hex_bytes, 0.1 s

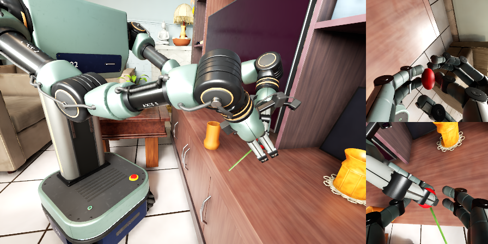R 198 190 366, 60 66 44, 22 39 -89, 51, tips 0 -35 145, 12 33 147, -12 33 147. L 207 193 374, -23 73 -65, -34 -68 -65, 16, tips 0 20 145, 12 -13 146, -12 -14 146. Camera 346, 2 37 93, 100 -5 0

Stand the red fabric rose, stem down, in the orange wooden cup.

7FF7FF777800800800970800800800800800800800800800800800800800800800FC3800800800800800800800800800
